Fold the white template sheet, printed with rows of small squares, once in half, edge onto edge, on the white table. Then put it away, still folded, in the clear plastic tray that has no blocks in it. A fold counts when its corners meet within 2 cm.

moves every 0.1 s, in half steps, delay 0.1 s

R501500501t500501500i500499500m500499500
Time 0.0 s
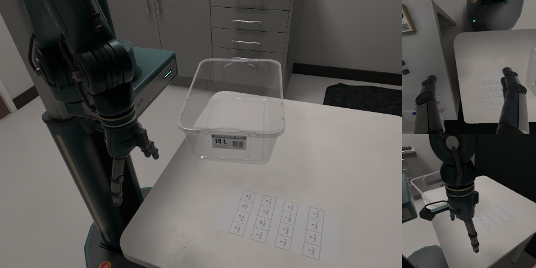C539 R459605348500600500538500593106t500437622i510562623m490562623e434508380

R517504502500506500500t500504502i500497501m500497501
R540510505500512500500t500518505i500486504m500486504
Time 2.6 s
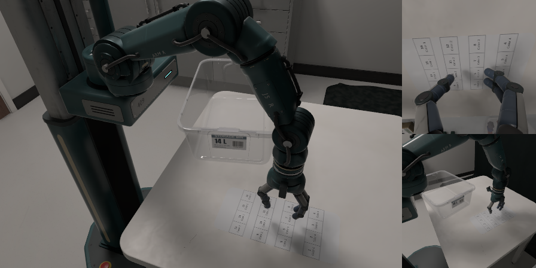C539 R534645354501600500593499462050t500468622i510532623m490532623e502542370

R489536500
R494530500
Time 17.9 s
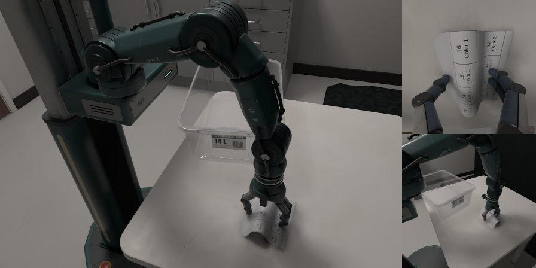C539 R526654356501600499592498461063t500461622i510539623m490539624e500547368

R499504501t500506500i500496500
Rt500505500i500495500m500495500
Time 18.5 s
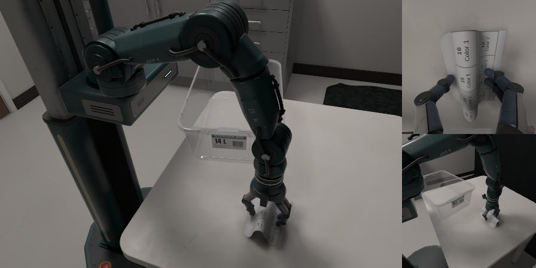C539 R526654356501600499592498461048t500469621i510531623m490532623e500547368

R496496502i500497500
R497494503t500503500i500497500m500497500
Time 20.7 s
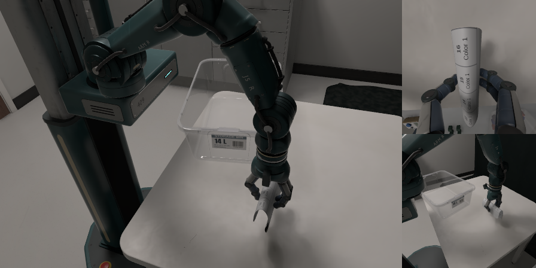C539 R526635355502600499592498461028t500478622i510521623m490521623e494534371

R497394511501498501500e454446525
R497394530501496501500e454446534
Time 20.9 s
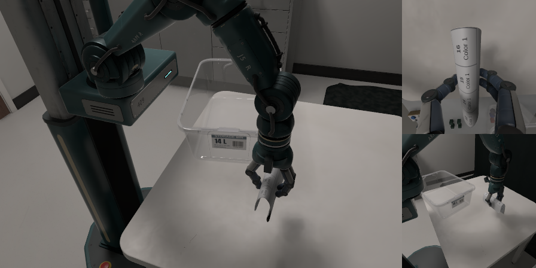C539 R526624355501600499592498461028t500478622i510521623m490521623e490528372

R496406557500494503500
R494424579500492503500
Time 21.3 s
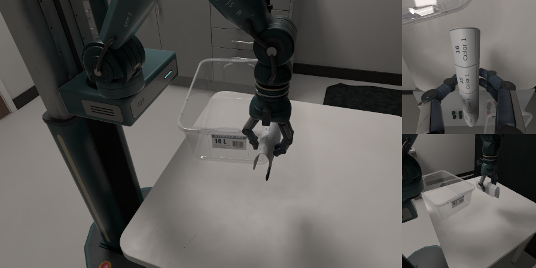C539 R525606368501600499594499466028t500478622i510521623m490521623e481517381

R490486615501490501500
R490494615501490501500
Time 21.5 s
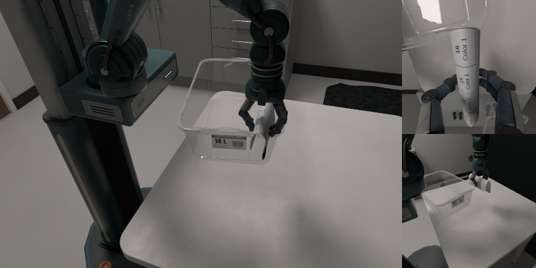C539 R524603379501600499595499469028t500478622i510521623m490521623e478513387

R490498615500490500500
R490500615500490500500
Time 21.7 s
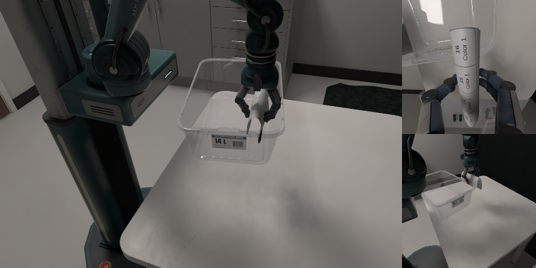C539 R524603392500600499596499473028t500478622i510521623m490521623e477512393

R490500615501490501500
R490504612501490501500
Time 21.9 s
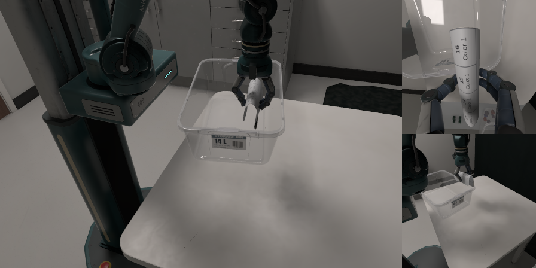C539 R523603404501600499597499476028t500478622i510521623m490521623e477510398

R489514611503492500500
R490524609
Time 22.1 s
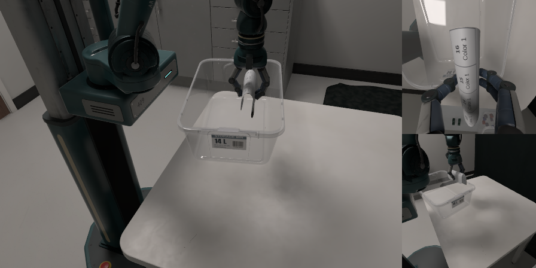C539 R522604416500600499598500480028t500478622i510521623m490521623e479510403

R490538604500498500500
R490552598500498500500
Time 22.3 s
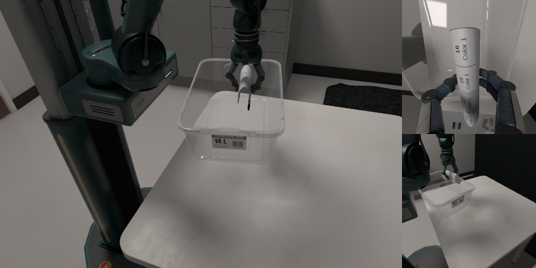C539 R521607428500600500598500481028t500478622i510521623m490521623e481511409

R491566588501498501500
R494578577500500506500
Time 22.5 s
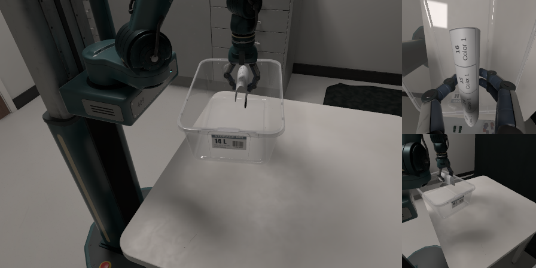C539 R520613438500600499598500481028t500478622i510521623m490521623e486513417

R495590564499500510500
R496596554498500514500e563576570
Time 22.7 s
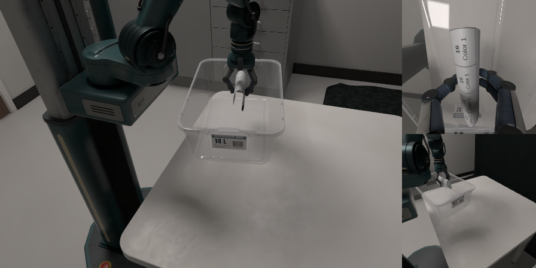C539 R520622446497600498598503481028t500478622i510521623m490521623e492517425

R495594543496500513500e554578565
R495586531497500509500e544570555
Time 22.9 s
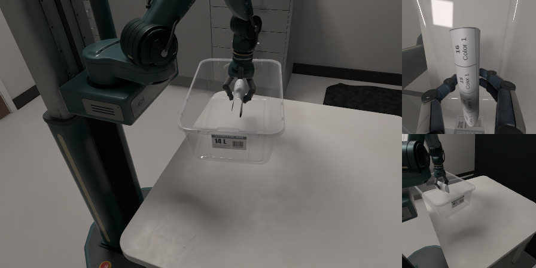C539 R520630451492600497598507481028t500478622i510521623m490521623e499525433

R498570526500500506500t500499500i500502500m500502501e534562540
R498552517500500503500t500495500i500505500m500505501
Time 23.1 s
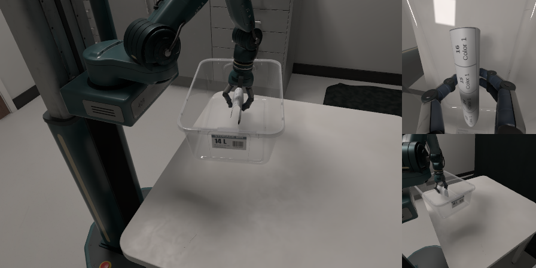C539 R519642455488599495598511481028t500478622i510521623m490521623e504533439

R496530507t500493500i500507500m500507500
R497510503i500506500
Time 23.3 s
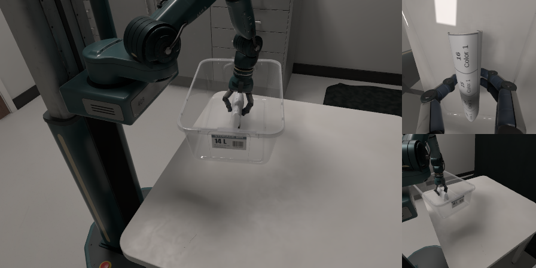C539 R519647457487599495597512481033t500476622i510523623m490524623e507538442

hold
hold
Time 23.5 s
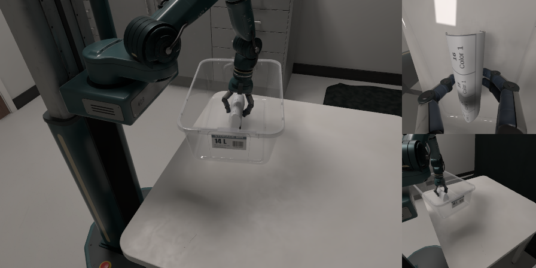C539 R519648457487599495597512481041t500472622i510527623m490527623e507539443

Rt500499500
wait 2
R497496497
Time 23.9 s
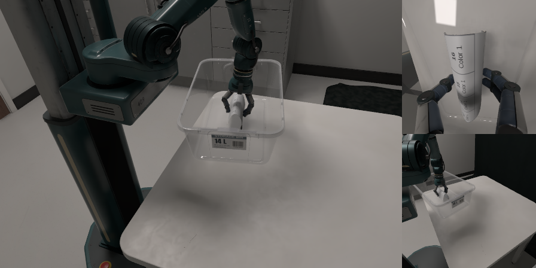C539 R519648457487599495597512481043t500471622i510528623m490528623e507539443

hold
R499498499
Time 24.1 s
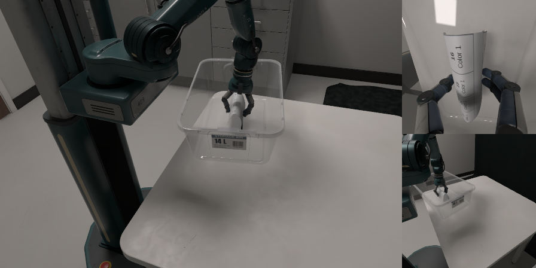C539 R519647457487599495597512481043t500471622i510528623m490528623e507539443

hold
hold
R499502499t500497500i500503500m500503500
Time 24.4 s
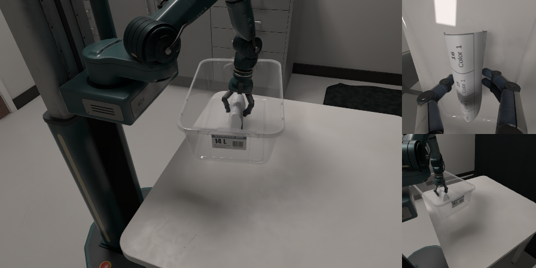C539 R519647457487599495597512481043t500471622i510528623m490528623e507539443

R499506499t500496500i500504500m500504500
R497508500t500495500i500506500m500505500
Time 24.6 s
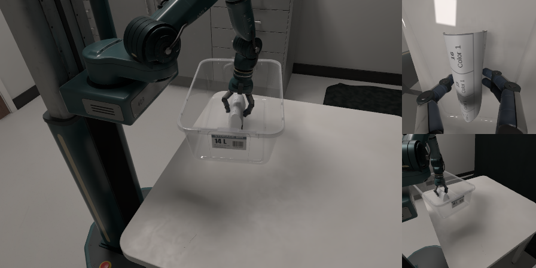C539 R519648457487599495597512481045t500470622i510529623m490529623e507539443

R497508500i500504500
R499506499t500495500i500506500m500505500
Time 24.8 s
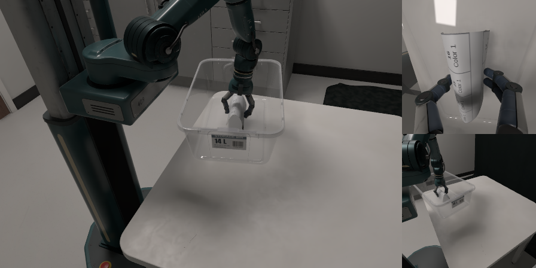C539 R519649457487599495597512481051t500467622i510532623m490532623e508540443

Rt500496500i500504500
hold
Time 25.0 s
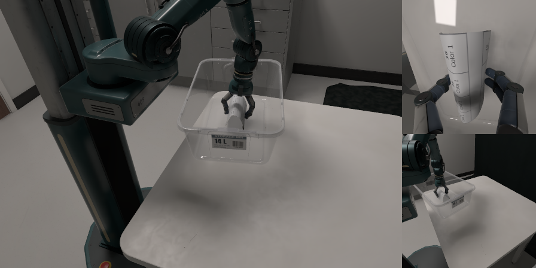C539 R519649457487599495597512481055t500465622i510535623m490534623e508541444

hold
hold
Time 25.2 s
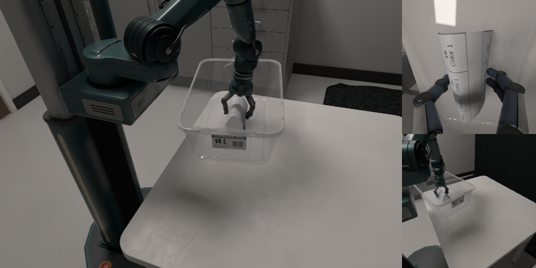C539 R520649457487599495597512481059t500463622i510536623m490536623e508541444

R497496500t500499500i500501500m500502500
R497476500
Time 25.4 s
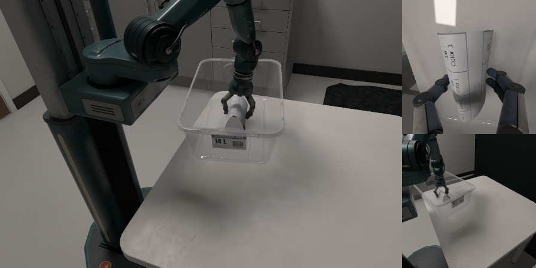C539 R519649457487599495597512481059t500463622i510536623m490536623e508541444

R499454499t500498500i500502500m500502500
R501430499
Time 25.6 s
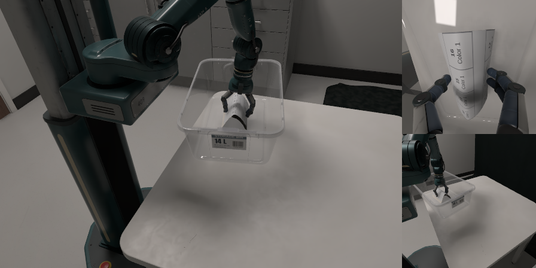C539 R519646457487599496598512481061t500462622i510537623m490537623e507539443

R503414500t500497500i500503500m500502500
R503404503t500498500
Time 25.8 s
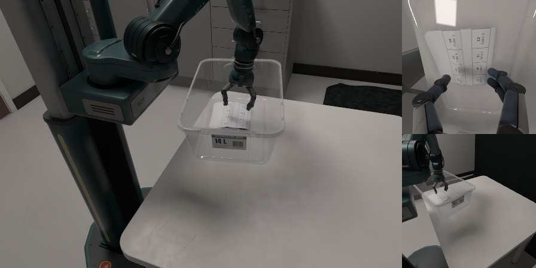C539 R520638457487599496598512481062t500461622i510538623m490538623e505534441

R501398501t500497500i500503500m500503500
R503396500
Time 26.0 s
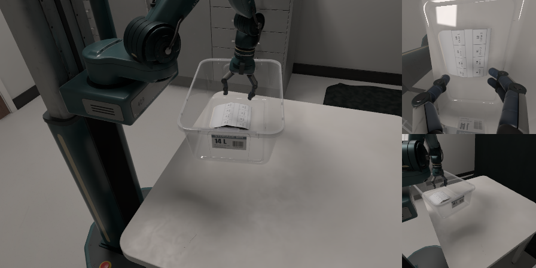C539 R520628457487599496598512481065t500460622i510539623m490539623e501527438

R503402500t500498500i500502500m500503500
R501416501
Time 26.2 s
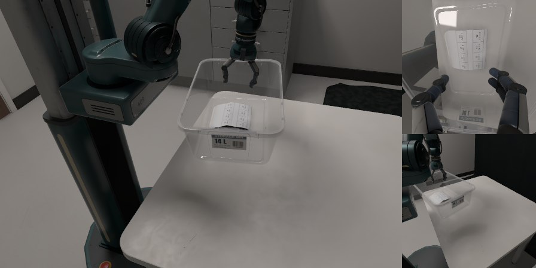C539 R521617457488599496598511481068t500458622i510541623m490540623e497521434

R501432501
R500460500
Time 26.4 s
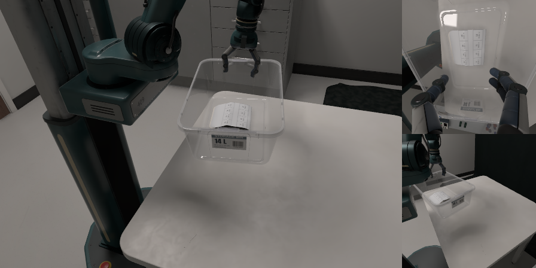C539 R521609457488599496598511481069t500458622i510541623m490541623e494517432

hold
hold
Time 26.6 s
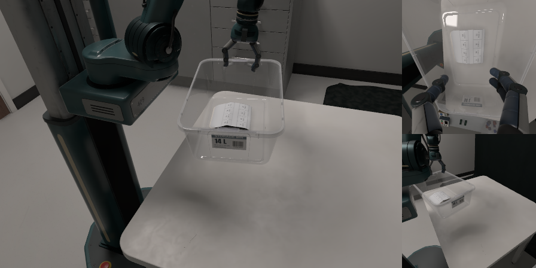C539 R521605457487599496598512481070t500458622i510541623m490542623e492515430

hold
hold
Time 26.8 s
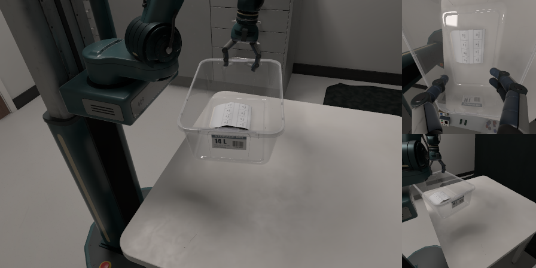C539 R521606457487599495597512481070t500458622i510541623m490542623e492515430

hold
hold
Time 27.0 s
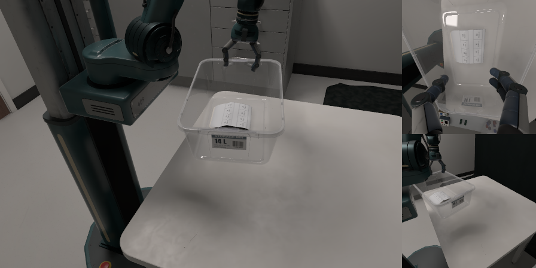C539 R521606457487599495597512481070t500458622i510541623m490542623e492515430

hold
hold
